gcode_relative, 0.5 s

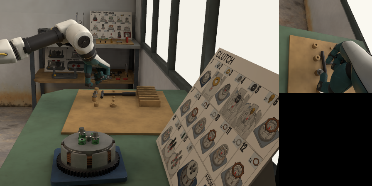R 647 -112 852, 1 0 -100, 82 57 1, 13, tips 17 27 107, 17 66 108, 6 43 74, -10 40 66, -21 39 59. Base. Camera 248 -1247 1175, 44 85 -28, 89 -45 4

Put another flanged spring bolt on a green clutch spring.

G91 G1 X2.8 Y-4.7 Z-28.7 A-0.4 B0.1 C0.0 S13.3
